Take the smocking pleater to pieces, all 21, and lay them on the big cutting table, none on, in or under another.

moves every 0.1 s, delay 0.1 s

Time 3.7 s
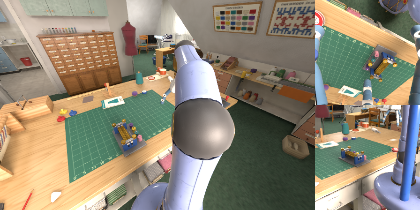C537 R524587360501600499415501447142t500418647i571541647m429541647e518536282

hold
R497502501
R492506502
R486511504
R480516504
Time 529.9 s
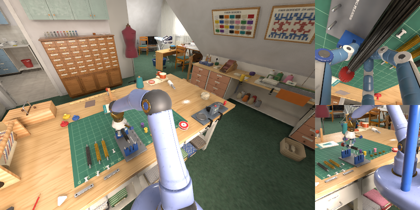C537 R435656379489598516419501442014t500476646i508507643m492507642e499556324

R477500489
R473500488
R472500488500501500500
R472499487
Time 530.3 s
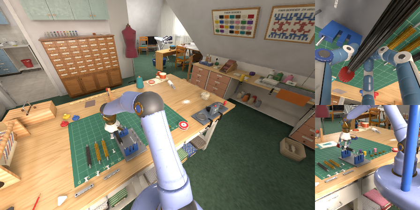C537 R425657374490598517418501443014t500476646i508507643m492507642e492558323

R471499486500501501500
R471500486
R471500486
R471500485501501500500
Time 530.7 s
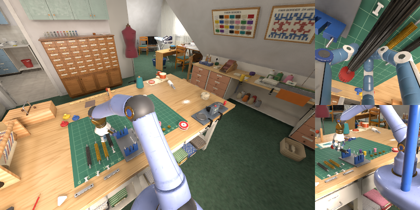C537 R412658368489598517417501444014t500476646i508507643m492507642e484561322

R471500486
R471500487
R471500488500501501500
R471501487
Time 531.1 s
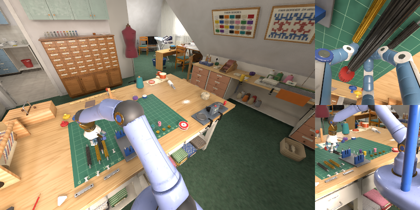C537 R399658363490598517416501445014t500476646i508507643m492507642e475565321

R470500486501501501500
R470500486
R471502486
R472504486500501500500
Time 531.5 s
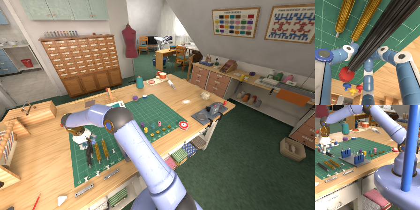C537 R386659357490598518416501446014t500476646i508507643m492507642e466571319

R472507486
R473510487
R476515490501500501500
R479519493
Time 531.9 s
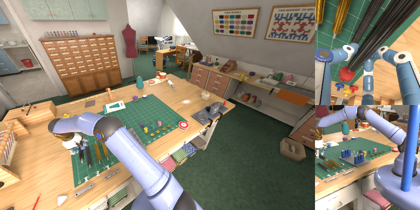C537 R375664352490598518415501447014t500476646i508507643m492507642e457580316

R483521494
R486522495
R491521496
R495518498
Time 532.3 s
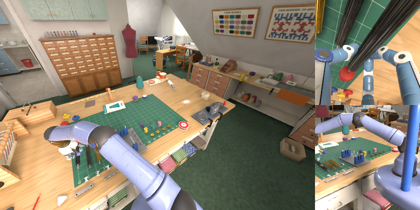C537 R369674350490598518415501447014t500476646i508506643m492507642e451590315

R498515499
R500512499
R501508500
R501504500
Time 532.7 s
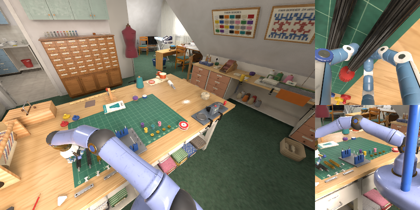C537 R368680349489598518415501447014t500476646i508506643m492507642e449593315

hold
R500499500
R500498500
hold
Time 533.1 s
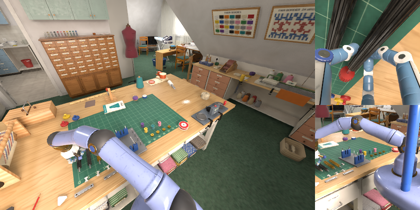C537 R368681350489598518415501447014t500476646i508506643m492507642e449593315

hold
R501501499
R500504499
R500504500
R500502500
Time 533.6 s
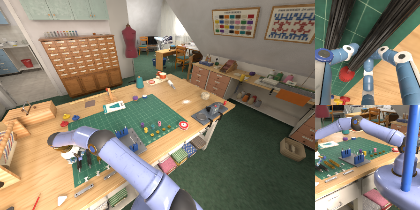C537 R368683349489598518415501447014t500476646i508506643m492507642e449594315

R501500500
R501500499
R501500499
hold
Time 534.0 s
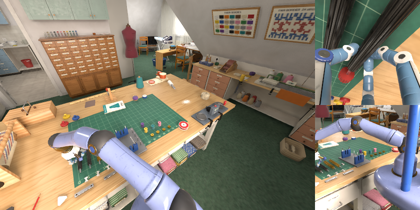C537 R368684349489598519415501447014t500476646i508506643m492507642e449594315

R500499500
Rt500524487i500486496m497487498
hold
hold
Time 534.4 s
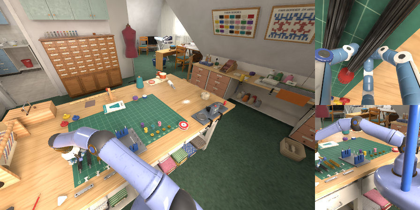C537 R368684349489598519415501447014t500476646i508507643m492507642e449594315

R501499500t500513494i498495498m500496499
Rt500499500i500499500m501500500
R500497500i501500500m499500500
Rt500498500i502500500m498500500
R500497499t500499499i502500499m497500500
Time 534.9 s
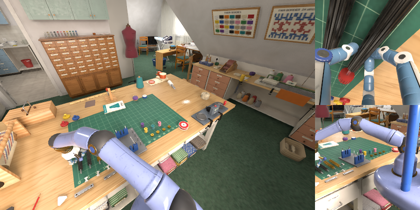C537 R368684349489598519415501447018t500473647i509508644m492508642e449594315

Rt500499499i503501499m497501500
Rt500494499i513506501m488505502
Rt500494500i517507503m487505503
Rt500496500i513506503m488505503
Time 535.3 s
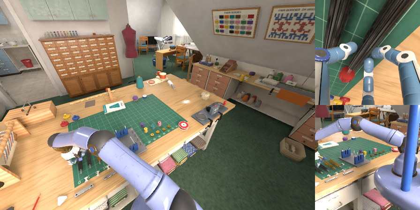C537 R368683349489598519415501447029t500470646i516511643m485511643e449594315

Rt500501500i507503502m492503502
Rt500503500
Ri502500501m497501501
hold
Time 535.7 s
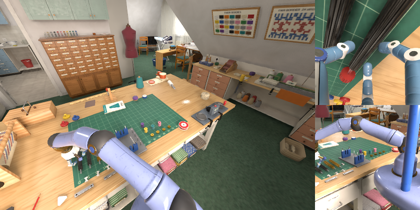C537 R368683349489598519415501447043t500469646i525515645m475514646e449594315

R500499500i502500502
R500496500i502501502
R500490499
R499483499
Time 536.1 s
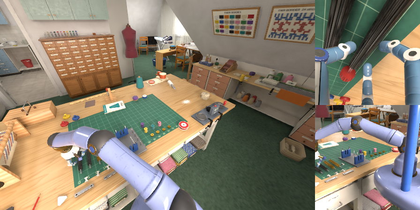C537 R368681349489598519415501447044t500470646i527515647m474515646e449593315

R501476500499501500500i499500499
R508472505498505500500
R517470511497509500500
R523470517497512501500
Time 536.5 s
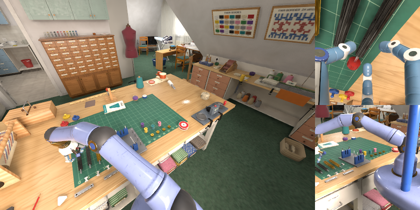C537 R371670351490598517412499453043t500470646i526515647m474515646e453586315

R527472519496514501500
R528474520495515500500
R529476520495515500500
R530480521496516500500e520487511
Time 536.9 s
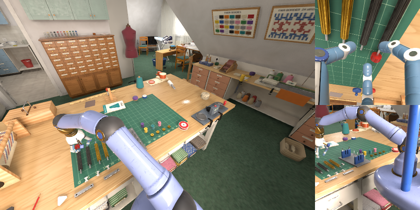C537 R382659360492599513404496473043t500470646i526515647m474515646e461577319

R529485521496518500500e518490511
R527491521496518500500
R525495520496518500500
R525497519496518500500
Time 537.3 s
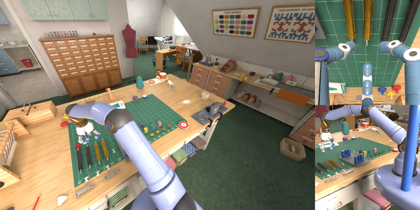C537 R394654369494599509400494500043t500470646i526515647m474515646e468574323

R525498519497518500500
R525498518497518500500
R525498518497518500500
R524498517497518500500
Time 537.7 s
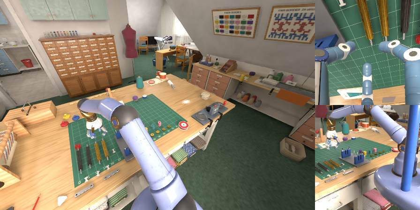C537 R405653377496600506404494527043t500470646i526515647m474515646e473572326

R523498517498518500500
R523498517498518500500
R524498517497518500500
R524498517497518499500
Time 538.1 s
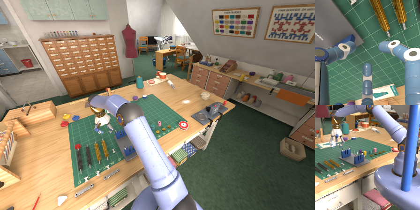C537 R415653384497600503415496552043t500470646i526515647m474515646e477571329

R524498517498518499500
R523498517498518499500
R524499518498518499500
R522507516498517499500
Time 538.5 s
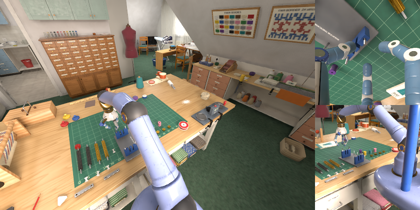C537 R425652392498600500432499573043t500470646i526515647m474515646e480572331

R518515513498514499500
R510521507499507499500
R504522502500502500500
R501518500
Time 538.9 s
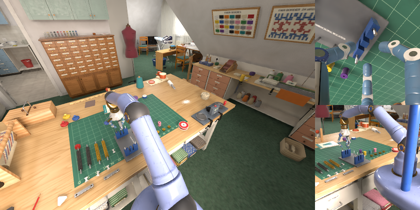C537 R430660396499600499442501581043t500470646i526515647m474515646e481576334

R500511500
hold
hold
R500500500
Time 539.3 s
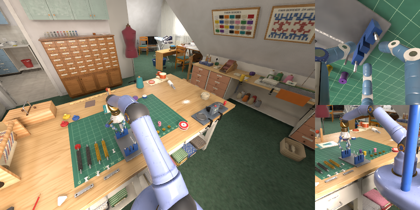C537 R430663396499600499442500581043t500470646i526515647m474515646e480577335

hold
R500501500t500502500i499499500m502499500
R501505500t500503499i495497498m505497498
R501510501t500499500i500499500m500500501
R501511501t500502500i496497499m503498499
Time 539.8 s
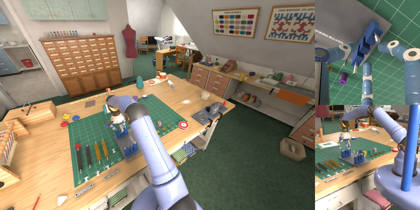C537 R430665396499600499442500581039t500472646i523514646m477513646e480577335

R500510501t500509498i489493496m511494496
R500508501t500501501i501501501m500500501
R500506500m497502501
R500504500
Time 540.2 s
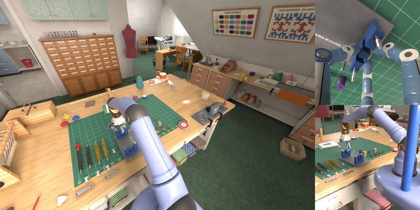C537 R430669396499600499442500581033t500474646i521512646m479512646e480579336

R500502500i503502501
R500501500
hold
hold
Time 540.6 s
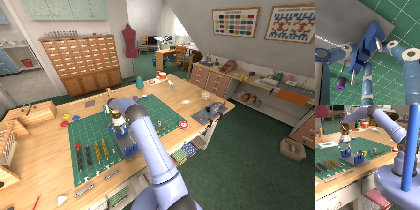C537 R430670396499600499442500581039t500472647i524514647m476514646e480579336

Rt500502500i499499500
Rt500507500i494496500m505497500
Rt500512500i490494500m510494500
Rt500512500i489494500
Rt500506500i495497500m510494500
Rt500499499i495497499m501500500
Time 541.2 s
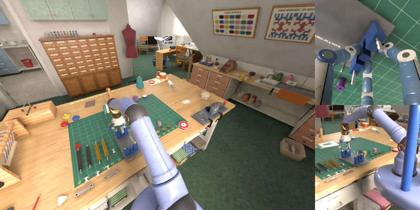C537 R430670396499600499442500581022t500481648i516510647m483510647e480579336

Rt500508496i494495496m505496497
Rt500514494i487491492m511492493
Rt500520491i482488488m518488488
Rt500519491m515490490
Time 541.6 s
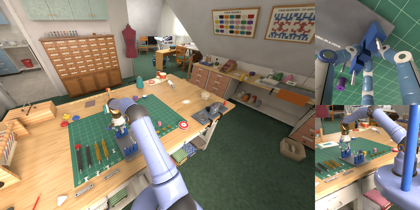C537 R430670396499600499442501581014t500482647i510508645m489508645e480579336

Rm513490491
hold
Ri485488490
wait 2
R500498500
R500496500i486487490m512490492
R500495500
R500494500
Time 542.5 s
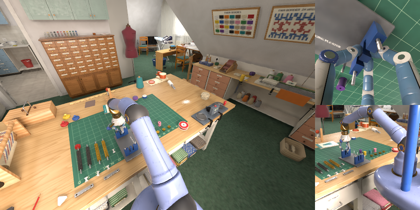C537 R430669396499600499442501581012t500483647i510508645m490508644e480579336

R500493500
R500493500
R500493500
R500494501
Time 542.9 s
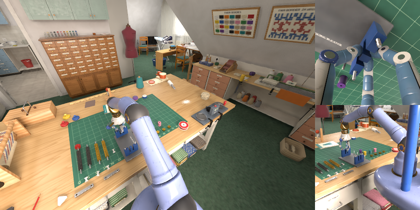C537 R430667396499600499442500581012t500483647i510508645m490508644e480578335

R501494501t500519490i487486489m511490492
R501495500
hold
hold
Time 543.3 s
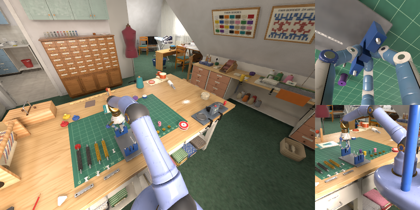C537 R430665396499600499442500581012t500482647i510508645m490508644e480577335

hold
R500497501
R500494501
R500492500i487485490m510489493
R500490501
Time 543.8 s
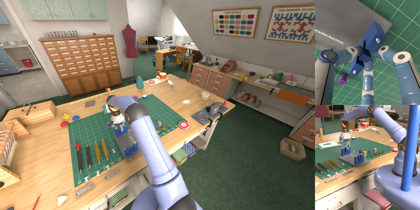C537 R430664396499600499442501581012t500482647i510508645m490508644e480577335

R500489501
R500488501
R500486500
R500486500
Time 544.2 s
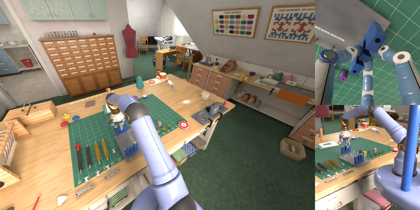C537 R430660396499600499442501581012t500482647i510507645m490507645e481575334

R500487500
R500488500
R500488500
R500488500i488485489m509490493
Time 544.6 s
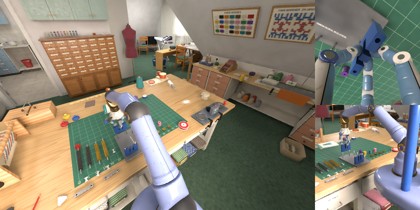C537 R430654396499600499442500581012t500482647i510507645m490507645e481574333

R500487500
R500488500
R500489500
R500489500
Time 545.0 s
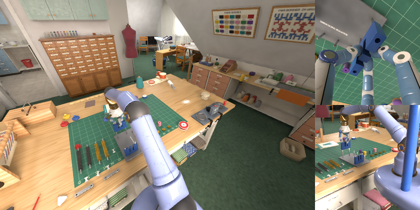C537 R430650396499600499442500581012t500482647i510507645m490507645e481573333

R500490500
R500491500t501520489m509490494
R500492500
R500492500
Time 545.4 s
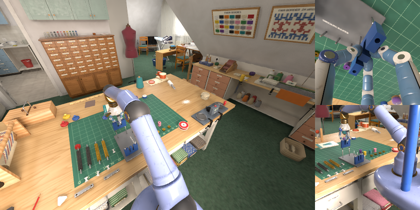C537 R430646396499600499442500581012t500482647i509507645m490507644e481572332

R500493500
R501495499i489484490m508490494
hold
R500499500
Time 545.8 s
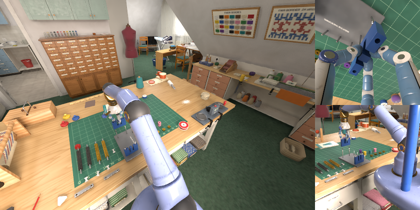C537 R430644396499600499442500581012t500482647i509507645m489507645e482572332

hold
R500499500
hold
R504499499
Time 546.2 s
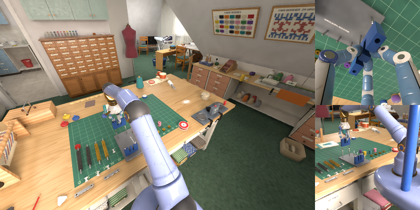C537 R430644396499600499442500581012t500482647i510507645m489507645e481572332

R509500499
R514500500500501500500
R517501501
R521502500
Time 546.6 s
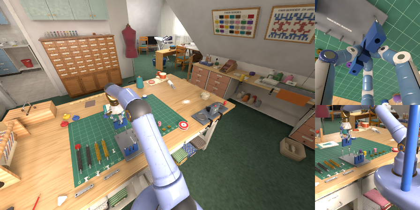C537 R434644396499600499442500582012t500482647i510507645m489507645e485569331

R525501499t501521489m507491495
R530501498499501499500
R533501499
R536502500
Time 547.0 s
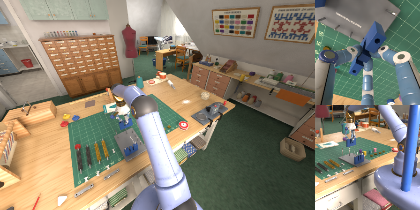C537 R446645396500600498443501582012t500482647i510507645m489507645e492563329

R538502500
R539502501499501500500i490484490
R539503501
R540503499e521492496
